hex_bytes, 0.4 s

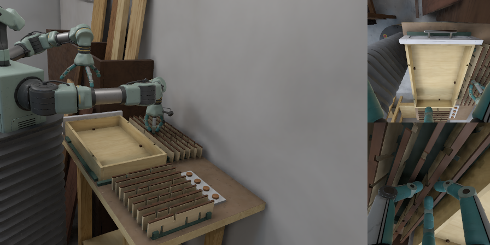R -87 650 1504, 0 100 0, -83 0 -56, 25, tips 0 -21 146, 18 10 146, -18 10 146. L -457 449 1560, 0 100 0, 43 0 90, 142, tips 0 109 127, 95 -55 129, -95 -55 129. Base. Camera 715, 4 37 93, 99 -11 0

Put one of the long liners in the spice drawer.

7FF7F480D80081B81DEAC8007C481C83B8258237C4825823800800800800800800000800800800800800800800800800800800800
